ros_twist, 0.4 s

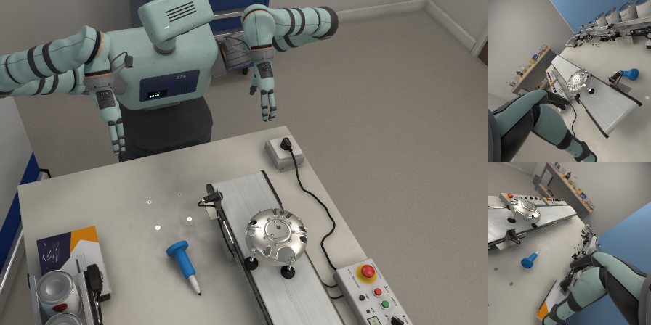R 485 -221 348, -1 0 -100, 100 0 -1, 81, tips 13 -10 103, 18 89 104, 3 89 105. L 475 148 338, -1 0 -100, -100 0 1, 81, tips 13 10 103, 18 -89 104, 3 -90 105. Camera 1274 -303 1166, -57 31 -76, 37 92 10

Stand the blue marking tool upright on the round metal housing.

right_twist: {linear: {x: -0.010, y: 0.000, z: 0.001}, angular: {x: 0.01, y: -0.02, z: 0.00}}
right_gripper: {position: 0.081}
right_thumb: {thumb_x: 0.000, thumb_y: 0.000, thumb_z: 0.000}
right_index: {index_x: 0.000, index_y: 0.000, index_z: 0.000}
right_middle: {middle_x: 0.000, middle_y: 0.000, middle_z: 0.000}
left_twist: {linear: {x: -0.009, y: 0.001, z: 0.000}, angular: {x: 0.01, y: -0.02, z: 0.00}}
left_gripper: {position: 0.081}
left_thumb: {thumb_x: 0.000, thumb_y: 0.000, thumb_z: 0.000}
left_index: {index_x: 0.000, index_y: 0.000, index_z: 0.000}
left_middle: {middle_x: 0.000, middle_y: 0.000, middle_z: 0.000}
